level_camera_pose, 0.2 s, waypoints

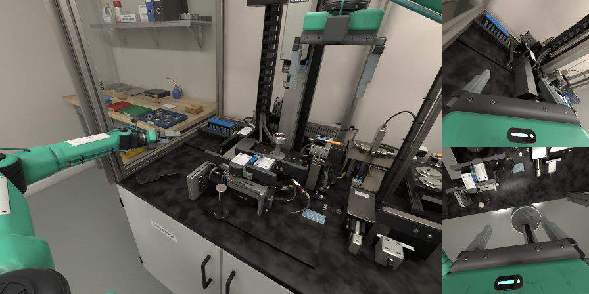R 201 89 393, 0 100 0, 83 0 -55, 110. L -225 411 803, 75 27 60, 63 -57 -53, 110. Camera 586, 0 50 87, 100 0 0
R550522348500600500583500445110 L444603451575527560563443447110

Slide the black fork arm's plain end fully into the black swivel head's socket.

L444623443572562532553482417110
